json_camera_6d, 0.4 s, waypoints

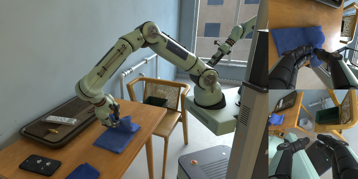R 535 -177 1392, -63 75 21, 38 6 92, 21, tips 0 -23 176, 15 21 178, -15 21 178. L -92 145 964, 29 55 78, 36 -82 44, 0, tips 0 10 178, 15 -12 178, -15 -12 178. Camera 1384, -4 -91 -41
{"right": {"position": [0.535, -0.177, 1.392], "rotation": [-0.678, -0.661, 0.321, 0.380, 0.059, 0.923], "gripper": 0.021, "thumb": [0.000, -0.023, 0.176], "index": [0.015, 0.021, 0.178], "middle": [-0.015, 0.021, 0.178]}, "left": {"position": [-0.092, 0.145, 0.964], "rotation": [-0.888, -0.154, 0.434, 0.360, -0.821, 0.443], "gripper": 0.000, "thumb": [0.000, 0.010, 0.178], "index": [0.015, -0.012, 0.178], "middle": [-0.015, -0.012, 0.178]}}

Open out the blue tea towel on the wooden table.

{"right": {"position": [0.535, -0.177, 1.392], "rotation": [-0.679, -0.660, 0.321, 0.381, 0.058, 0.923], "gripper": 0.021, "thumb": [0.000, -0.023, 0.177], "index": [0.015, 0.021, 0.178], "middle": [-0.015, 0.021, 0.178]}, "left": {"position": [-0.106, 0.200, 0.955], "rotation": [-0.888, -0.156, 0.432, 0.356, -0.829, 0.432], "gripper": 0.000, "thumb": [0.000, -0.003, 0.172], "index": [0.015, -0.004, 0.175], "middle": [-0.015, -0.004, 0.175]}}
